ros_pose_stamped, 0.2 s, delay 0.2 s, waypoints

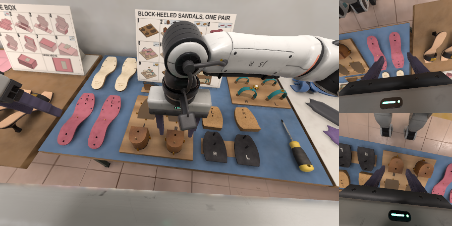R 330 -8 103, 0 0 -100, 4 100 0, 76. L 357 400 148, 27 -1 -96, 6 100 0, 85. Head 3 55. Camera 142 4 468, 57 3 -82, 5 -100 0
right_pose: {position: {x: 0.3299, y: -0.0078, z: 0.1034}, orientation: {x: 0.018, y: 1.000, z: 0.002, w: 0.001}}
right_gripper: {position: 0.0760}
left_pose: {position: {x: 0.3567, y: 0.3996, z: 0.1483}, orientation: {x: 0.032, y: 0.990, z: -0.003, w: 0.135}}
left_gripper: {position: 0.0847}
head: {pan: 0.048, tilt: 0.958}

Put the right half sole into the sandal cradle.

right_pose: {position: {x: 0.3300, y: -0.0090, z: 0.1086}, orientation: {x: 0.018, y: 1.000, z: 0.001, w: 0.000}}
left_pose: {position: {x: 0.3570, y: 0.3993, z: 0.1483}, orientation: {x: 0.032, y: 0.991, z: -0.003, w: 0.127}}
